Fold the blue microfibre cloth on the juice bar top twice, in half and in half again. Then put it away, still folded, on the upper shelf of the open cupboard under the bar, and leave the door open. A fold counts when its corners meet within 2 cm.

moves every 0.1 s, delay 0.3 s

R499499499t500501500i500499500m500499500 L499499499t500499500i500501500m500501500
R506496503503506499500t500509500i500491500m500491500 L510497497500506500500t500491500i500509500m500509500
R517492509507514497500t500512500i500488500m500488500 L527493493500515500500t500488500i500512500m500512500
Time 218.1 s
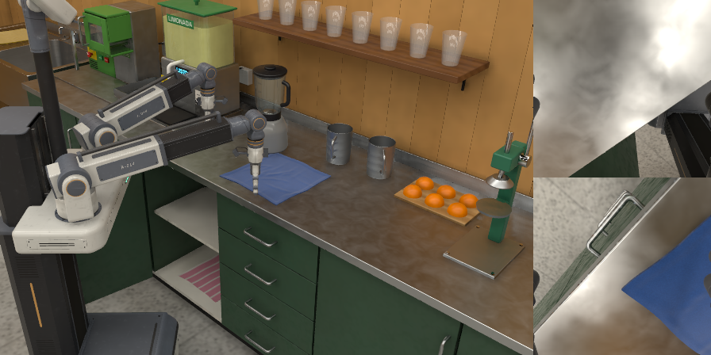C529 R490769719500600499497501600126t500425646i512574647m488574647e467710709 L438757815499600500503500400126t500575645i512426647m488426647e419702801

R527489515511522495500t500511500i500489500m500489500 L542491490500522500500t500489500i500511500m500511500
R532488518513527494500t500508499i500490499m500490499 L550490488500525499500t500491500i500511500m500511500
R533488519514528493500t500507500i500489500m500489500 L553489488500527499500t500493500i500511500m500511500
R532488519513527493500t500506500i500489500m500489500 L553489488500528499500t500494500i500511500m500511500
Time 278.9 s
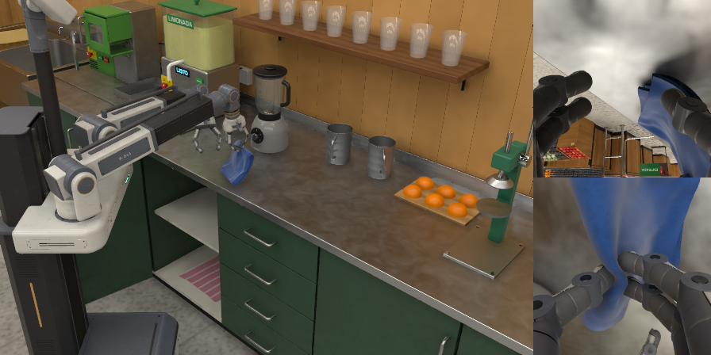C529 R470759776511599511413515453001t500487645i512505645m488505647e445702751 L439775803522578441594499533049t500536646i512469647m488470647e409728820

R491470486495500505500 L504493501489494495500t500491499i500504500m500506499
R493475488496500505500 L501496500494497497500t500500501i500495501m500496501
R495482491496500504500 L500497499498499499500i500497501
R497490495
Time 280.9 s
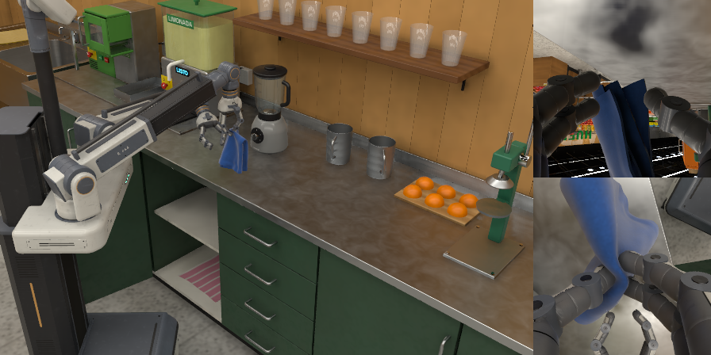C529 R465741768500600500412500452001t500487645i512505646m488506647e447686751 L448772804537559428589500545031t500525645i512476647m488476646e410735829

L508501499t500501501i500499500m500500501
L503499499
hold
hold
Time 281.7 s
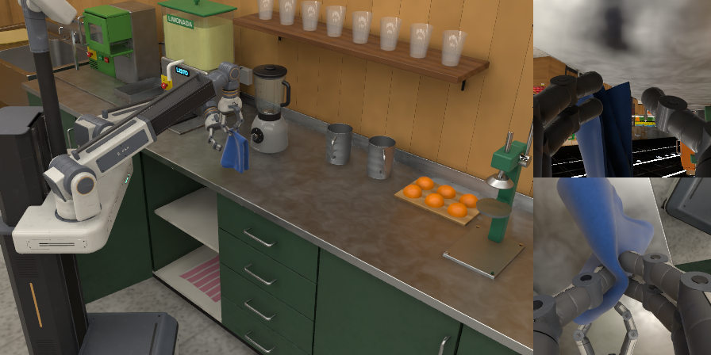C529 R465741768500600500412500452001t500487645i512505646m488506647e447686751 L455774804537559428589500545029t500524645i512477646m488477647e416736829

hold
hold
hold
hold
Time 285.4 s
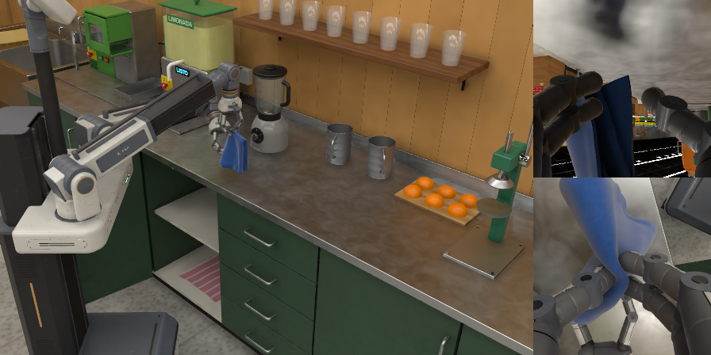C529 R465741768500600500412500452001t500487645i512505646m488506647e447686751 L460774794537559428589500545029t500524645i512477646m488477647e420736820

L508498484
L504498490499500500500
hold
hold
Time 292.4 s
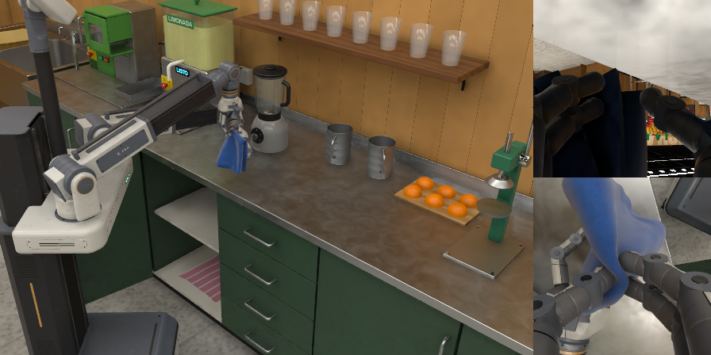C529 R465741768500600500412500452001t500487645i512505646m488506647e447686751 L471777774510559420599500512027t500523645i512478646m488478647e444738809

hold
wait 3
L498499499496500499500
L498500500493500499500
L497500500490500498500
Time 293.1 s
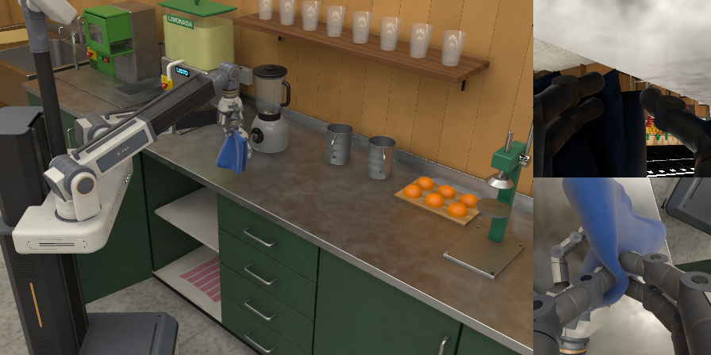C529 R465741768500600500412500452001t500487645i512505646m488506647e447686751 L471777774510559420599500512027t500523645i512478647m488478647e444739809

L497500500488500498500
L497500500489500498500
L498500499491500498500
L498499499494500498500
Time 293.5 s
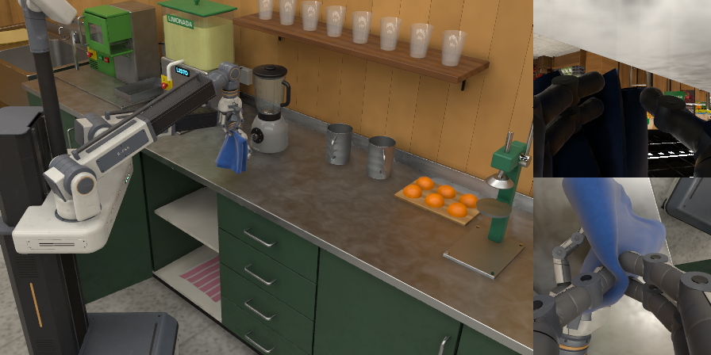C529 R465741768500600500412500452001t500487645i512505646m488506647e447686751 L471777774511547412599500512027t500523645i512478647m488478647e443745813

L498500499496500498500
hold
hold
hold
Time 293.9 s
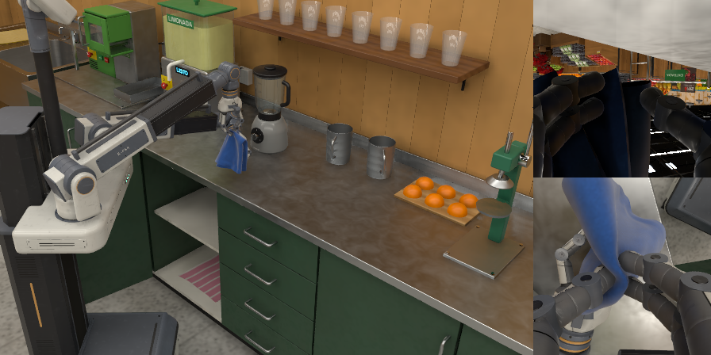C529 R465741768500600500412500452001t500487645i512505646m488506647e447686751 L470777774512538408599498512027t500523645i512478647m488478647e443750815

hold
L497495515505499499500t500501500i500499500m500499500
L494492531510499498500
L487491541513498498500
R499498499500501500500 L480491541513497498500t500501500i500499500
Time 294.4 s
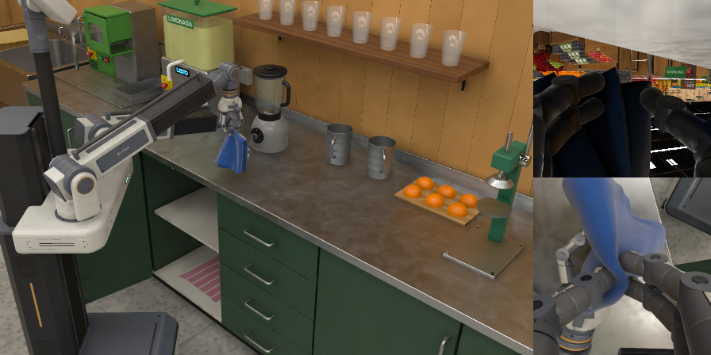C529 R465741768500600500412500452001t500487645i512505646m488506647e447686751 L470777776513539409599497513027t500523646i512478647m488478647e442749817

R499498499500506500500 L474491536512496500500
R499498499500513500500 L471492529511496501500
R499499499500522500500 L475494521509497500500
R499499499500530500500 L482495514506498499500
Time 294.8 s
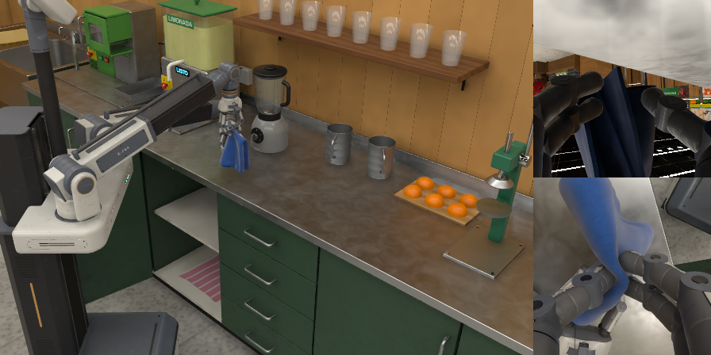C529 R465741768500600500410500456001t500487645i512505646m488506647e447686751 L463774793518555418598493516029t500524646i512477647m488477647e433738827

R499498499500540500500 L490497507
R499498498500548500500
R499498498500553500500
R499499499501556500500
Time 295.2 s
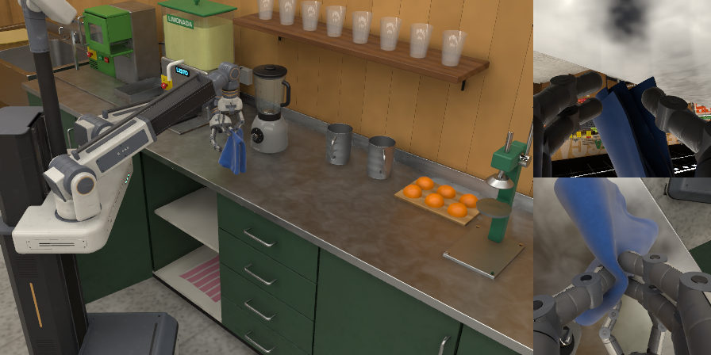C529 R465741768500600500400500497001t500487645i512505645m488506647e447686751 L455773800521562424598490519030t500524646i512477647m488477647e425734829

R499498499501556500500
R499498499500556501500
R499498499500556501500
R499499499500556500500
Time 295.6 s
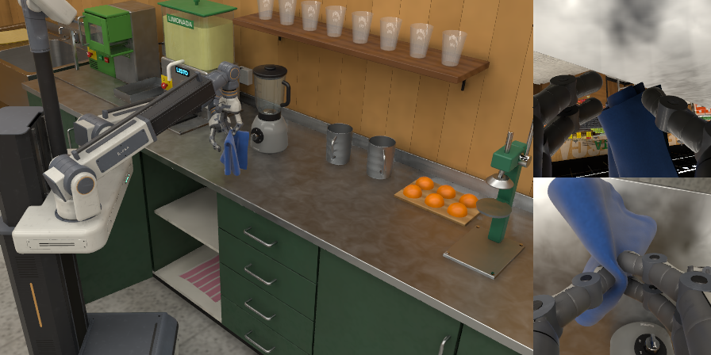C529 R465741768501600500428501569001t500487645i512504645m488506647e446686750 L455773801520562424598491519030t500524646i512477647m488477647e425734829

R499499498501557500500
R499498499501557500500
R499498499500556501500
R499498499500556501500
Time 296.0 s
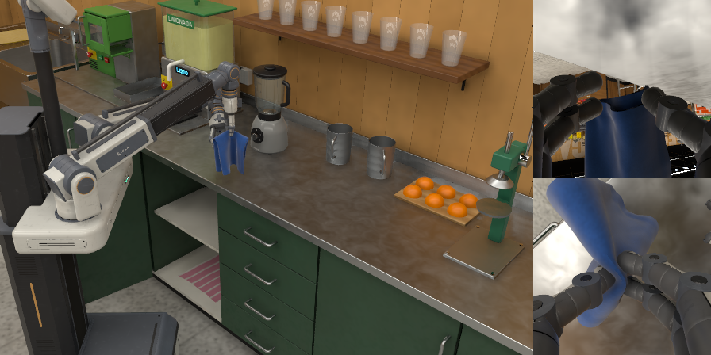C529 R465741768501600500491500600001t500487645i512504645m488506647e447686751 L455773800520562424598491519030t500524646i512477647m488477647e425734829

R500499498500556500500
R499499498500556500500
R499498499501556500500
R499498499501556500500
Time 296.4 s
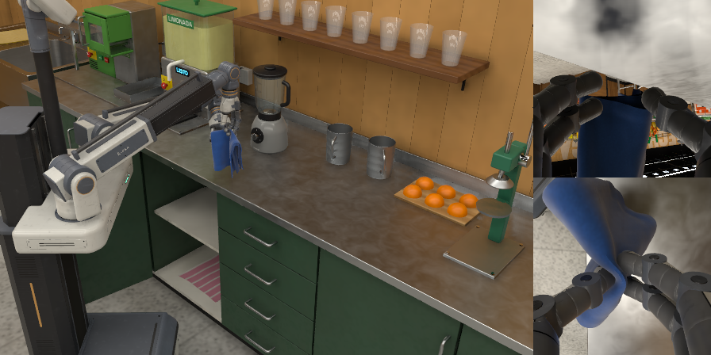C529 R465741768500600500574500567000t500487645i512504645m488506647e447686751 L455773800520562424598491519030t500524646i512477647m488477647e425734829

R499498499500556500500
R499499499500557501500
R499499499500557501500
R499498498500555500500
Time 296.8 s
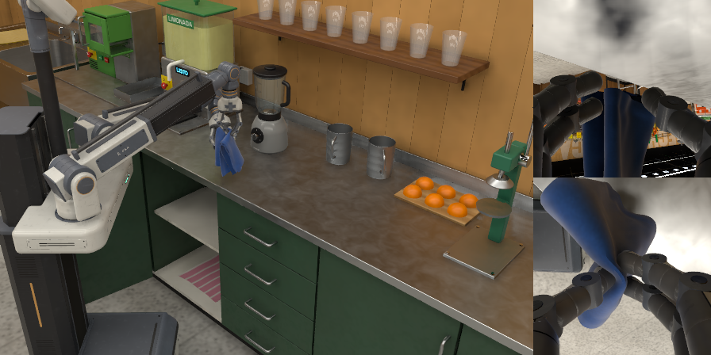C529 R465741768501600500600499492000t500487645i512504645m488506647e446686751 L455773800520562424598491519030t500524646i512477647m488477647e425734829

R499498499500550500500
R499498499501543500500
R499499499501534500500
R499498499500525500500
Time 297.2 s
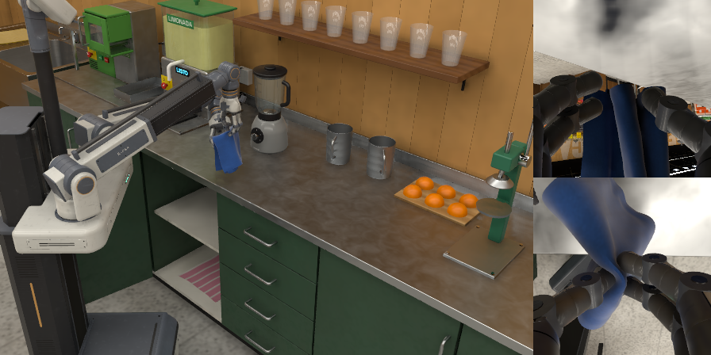C529 R465741768500600500565500424000t500488645i512504645m488506647e447686751 L455773800520562424598491519030t500524646i512477647m488477647e425734829

R499498499500514500500
R499498499500505500500
hold
hold
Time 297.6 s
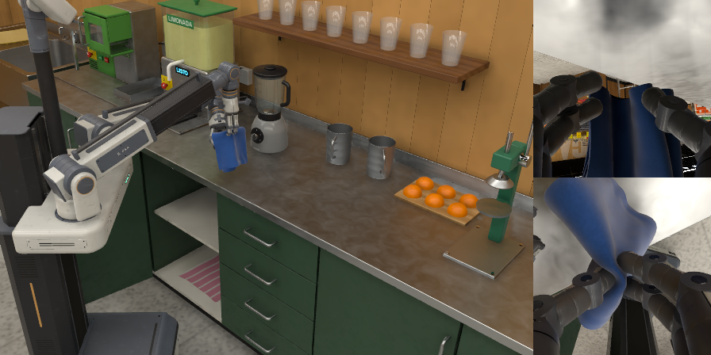C529 R465741768500600500532500405000t500488645i512504645m488506647e447686751 L455773800520562424598491519030t500524646i512477647m488477647e425734829

hold
hold
hold
hold
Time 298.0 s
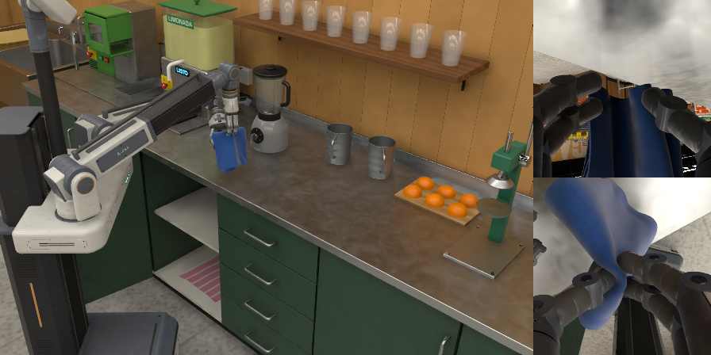C529 R465741768500600500532500405000t500488645i512504645m488506647e447686751 L455773800520562424598491519030t500524646i512477647m488477647e425734829

R499498498500501500500
hold
hold
hold
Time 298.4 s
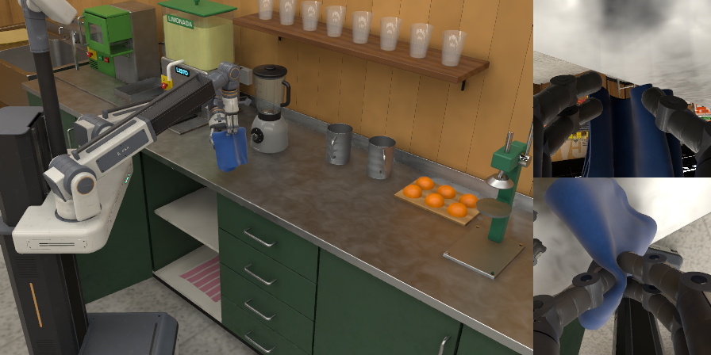C529 R465740768500600500531500405000t500488645i512504645m488506647e447686751 L455773800520562424598491519030t500524646i512477647m488477647e425734829

hold
hold
hold
L494499494497497500500
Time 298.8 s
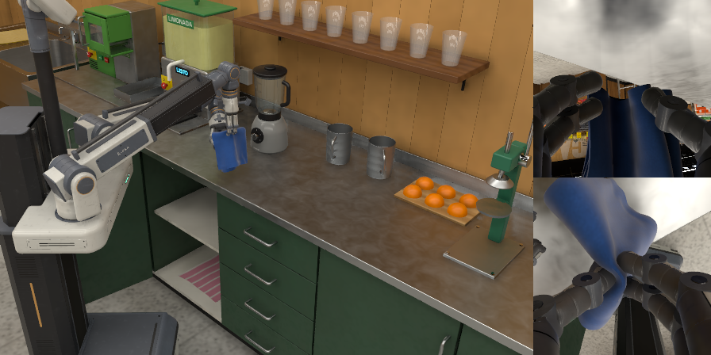C529 R465740768500600500531500405000t500488645i512504645m488506647e447686750 L455773800520562424598491519030t500524646i512477647m488477647e425734829

L488500488495493500500
L483501484493490500500
L482501482491489500500
L481502482491488500500
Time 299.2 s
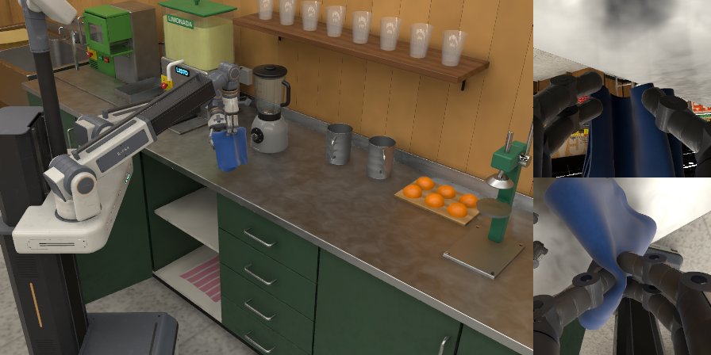C529 R465740768500600500531500405000t500488645i512504645m488506647e447686750 L453773798524559423597492524030t500524646i512477647m488477647e421735827

L482502482491488500500
L483501484492490500500
L486501486493492500500
L490500490495494500500
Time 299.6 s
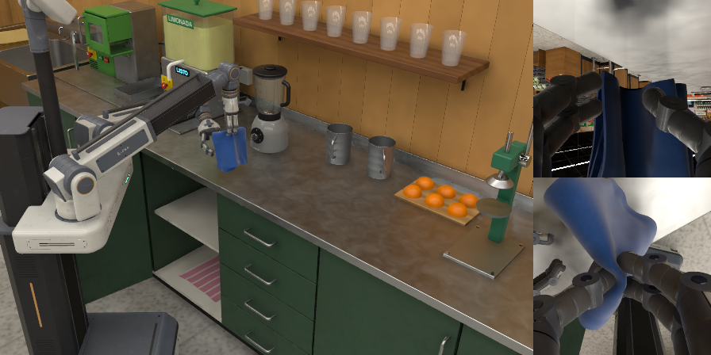C529 R465740768500600500531500405000t500488645i512504645m488506647e447686750 L446774792536550421592495539030t500524646i512477647m488477647e410740822

L493500492497496500500
L496500496498498500500
L498499498
hold
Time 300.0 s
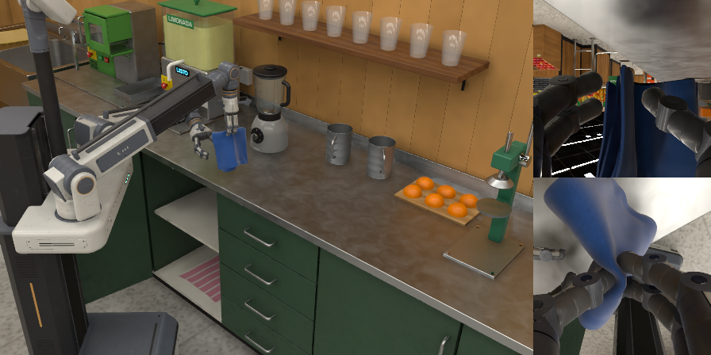C529 R465740768500600500531500405000t500488645i512504645m488506647e447686750 L442775787545543421587499549030t500524646i512477647m488477647e400744816

hold
hold
L504500493t500499500m500501500
L509501486t500496499i500503499m500504499
L511501482t500498500i500502500m500502500
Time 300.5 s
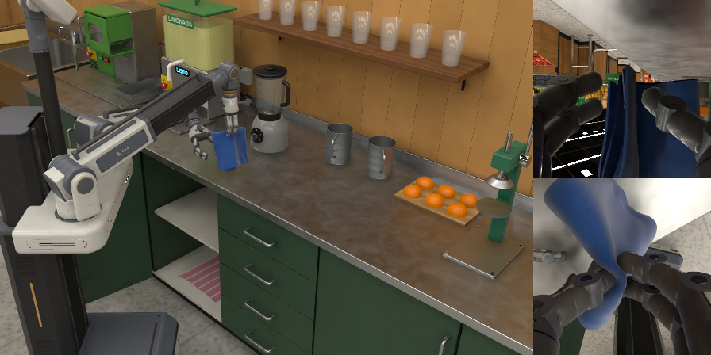C529 R465740768500600500531500405000t500488645i512504645m488506647e447686750 L441775786545542421587500550030t500524646i512477647m488477647e398745815

L512501481t500496499i500504499m500504499
L512501481t500500501i500500501m500499500
L512502482t500501500m500499500
L511501484
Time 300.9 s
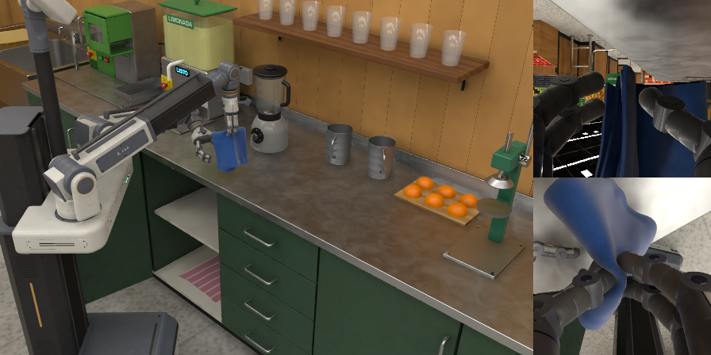C529 R465740768500600500531500405000t500488645i512504645m488506647e447686750 L446776780545542421587500550025t500522645i512479646m488480647e402745810

L508501487t500501500
L504500492
hold
hold
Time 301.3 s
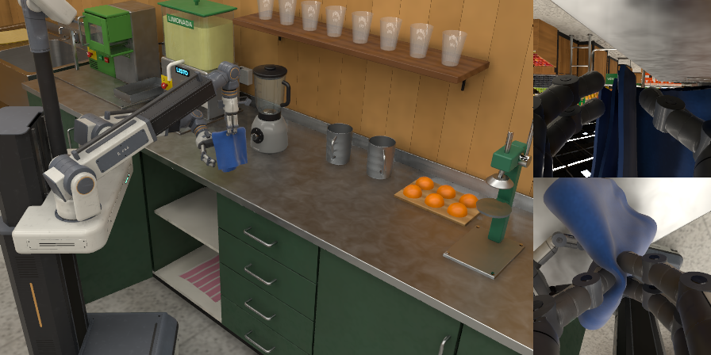C529 R465740768500600500531500405000t500488645i512504645m488506647e447686750 L450777774545542421587500550026t500522645i512478647m488479646e405746805

hold
hold
hold
L500498499t500495500i500506499m500505500
L501498500
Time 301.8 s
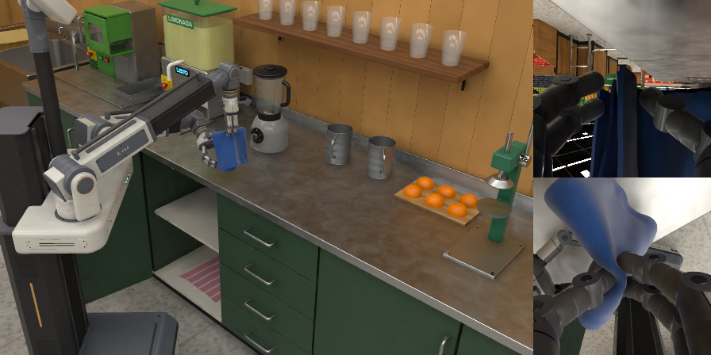C529 R465740768500600500531500405000t500488645i512504645m488506647e447686750 L451777773545542421587500550026t500522645i512478647m488479646e406746804

Lt500495500i500506500
L500499499t500495500i500505500m500505500
Lt500495500i500505500m500505500
Lt500495500i500505500m500505500
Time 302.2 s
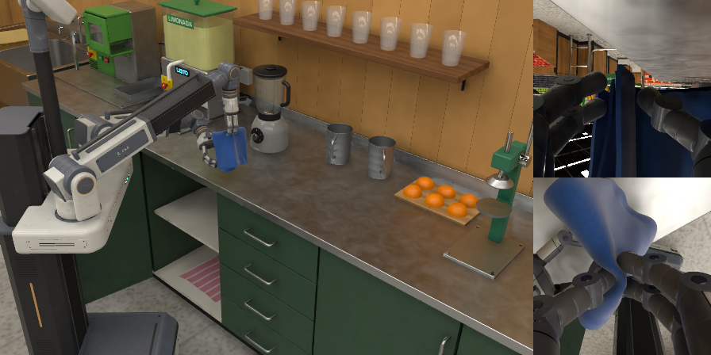C529 R465740768500600500531500405000t500488645i512504645m488506647e447686750 L451777773545542421587500550019t500518645i512483646m488483646e406746804

Lt500495500i500505500m500505500
Lt500495500i500505500m500505500
Lt500495500i500505500m500505500
Lt500495500i500505500m500505500
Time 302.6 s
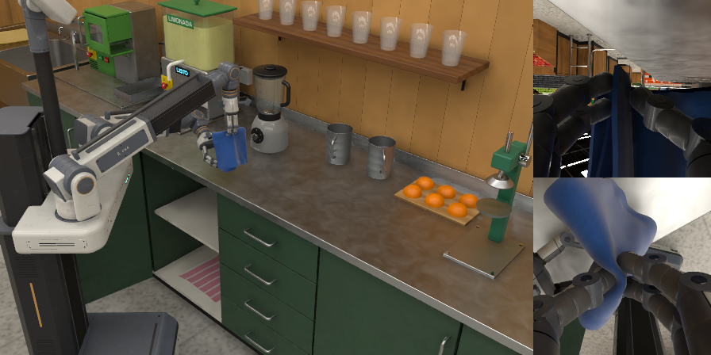C529 R465740768500600500531500405000t500488645i512504645m488506647e447686750 L451777773545542421587500550009t500514645i512487647m488487647e406746804

Lt500495500i500505500m500505500
Lt500494500i500506500m500506500
Lt500498499i500507499m500507499
Lt500496498i500505498m500506498
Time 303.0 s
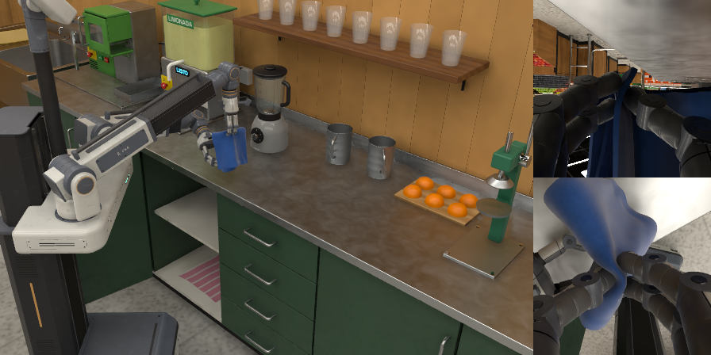C529 R465740768500600500531500405000t500488645i512504645m488506647e447686750 L451777773545542421587500550000t500509647i512492648m488492648e406746804

Lt500486494i500511495m500511495
Lt500478489i500516492m500516492
Lt500472485i500520489m500520489
hold
hold
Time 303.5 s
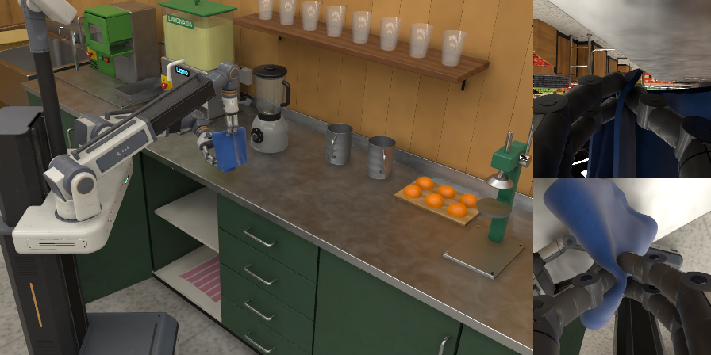C529 R465740768500600500531500405000t500488645i512504645m488506647e447686750 L451777773545542421587500550000t500509647i512494648m488493648e406746804

hold
hold
hold
hold
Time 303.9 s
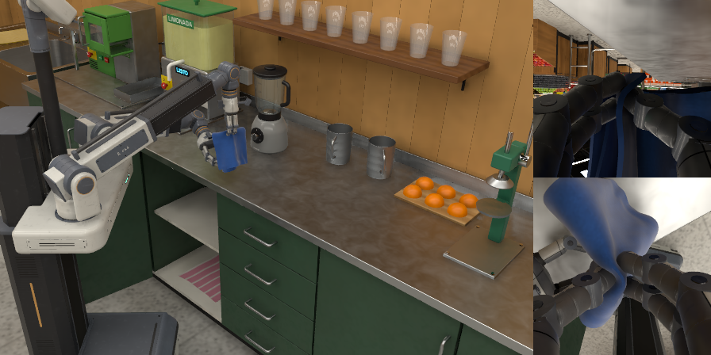C529 R465740768500600500531500405000t500488645i512504645m488506647e447686750 L451777773545542421587500550000t500507647i512495647m488494648e406746804

hold
hold
hold
hold
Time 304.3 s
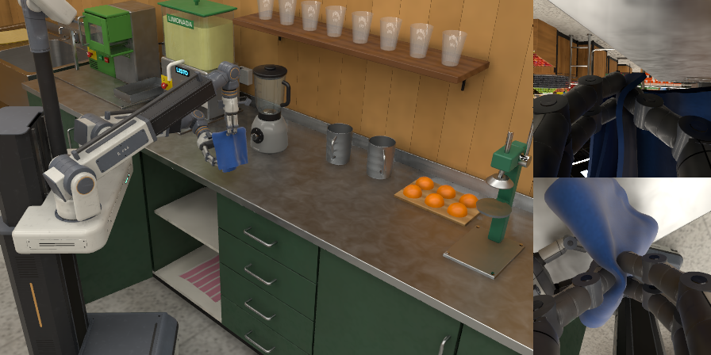C529 R465740768500600500531500405000t500488645i512504645m488506647e447686750 L451777773545542421587500550000t500507647i512495647m488494648e406746804

hold
hold
hold
hold
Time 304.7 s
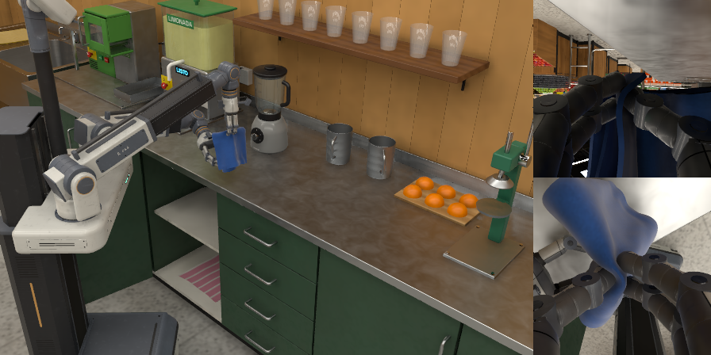C529 R465740768500600500531500405000t500488645i512504645m488506647e447686750 L451777773545542421587500550000t500507647i512495647m488494648e406746804

hold
hold
hold
hold
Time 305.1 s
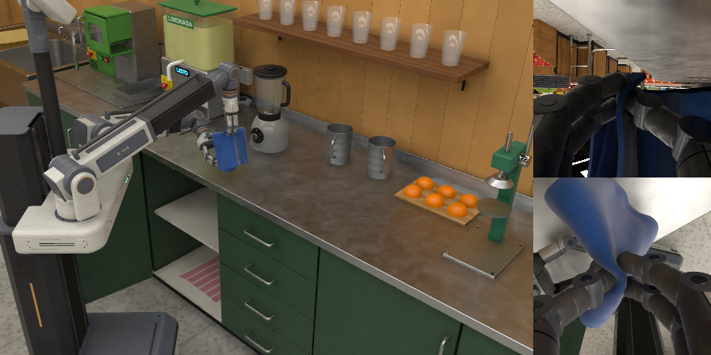C529 R465740768500600500531500405000t500488645i512504645m488506647e447686750 L451777773545542421587500550000t500507647i512495647m488494648e406746804

hold
hold
hold
hold
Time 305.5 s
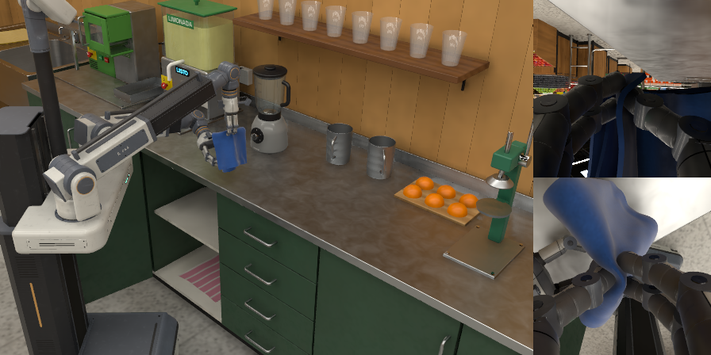C529 R465740768500600500531500405000t500488645i512504645m488506647e447686750 L451777773545542421587500550000t500507647i512495647m488494648e406746804

hold
hold
L498491509504501500500
L497483519509502501500
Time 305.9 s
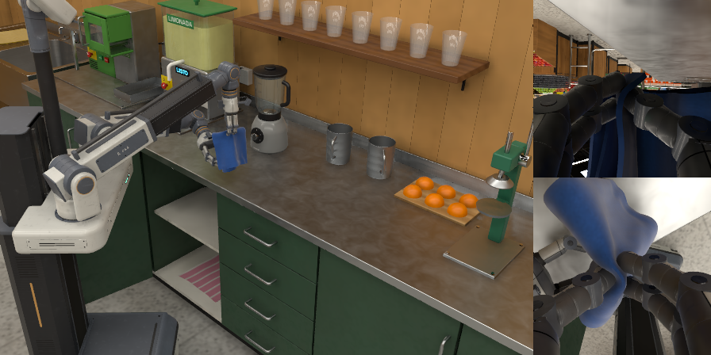C529 R465740768500600500531500405000t500488645i512504645m488506647e447686750 L451777773545542421587500550000t500507647i512495647m488494648e406746804

L497478523511503501500
L498475522511504501500
L499472520512504502500
L501471517513505502500
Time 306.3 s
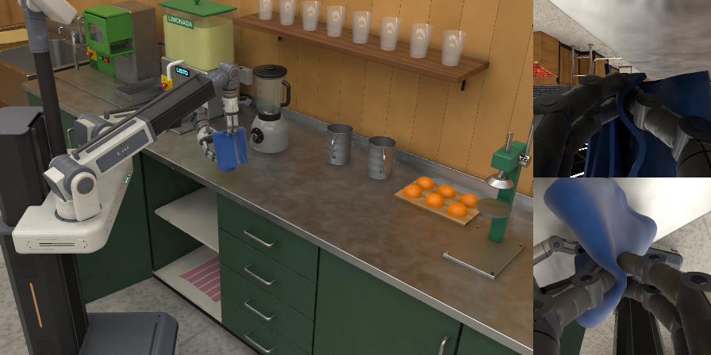C529 R465740768500600500531500405000t500488645i512504645m488506647e447686750 L451772780543550425588496547000t500507646i512495647m488494648e407738808

L502471514512505502500
L502472512511504501500
L502477509509503501500
L501484506506502501500
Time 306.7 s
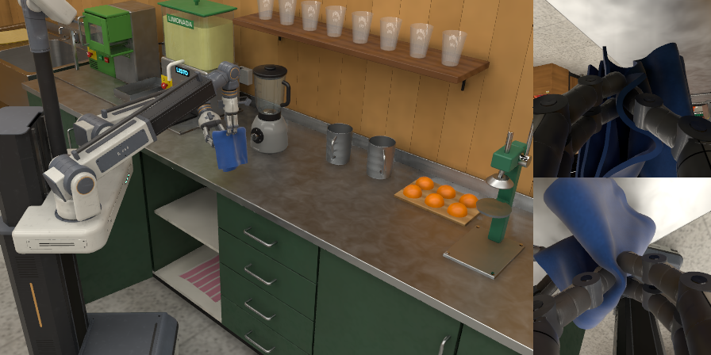C529 R465740768500600500531500405000t500488645i512504645m488506647e447686750 L451761788536564432591490540000t500507646i512495647m488494648e411723812

L500491502503501500500
hold
hold
hold
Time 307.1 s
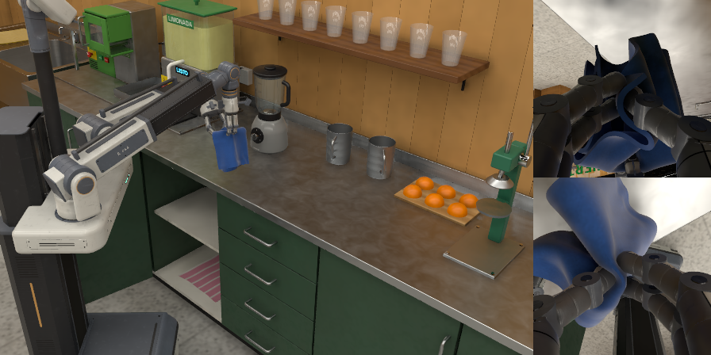C529 R465740768500600500531500405000t500488645i512504645m488506647e447686750 L452754791534571438592488536000t500507646i512495647m488494648e413715812

hold
hold
hold
hold
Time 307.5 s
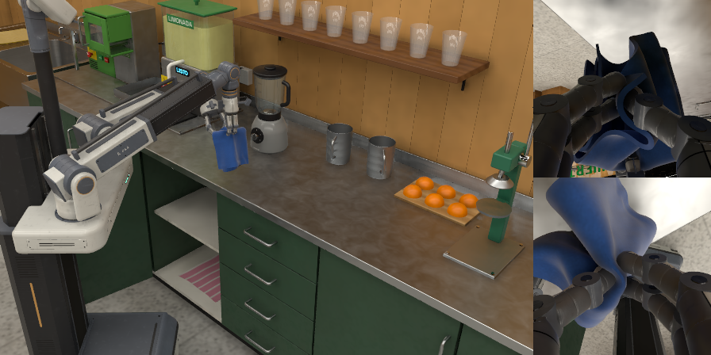C529 R465740768500600500531500405000t500488645i512504645m488506647e447686750 L451754791534571438592488536000t500507646i512495647m488494648e413714812

hold
hold
hold
hold
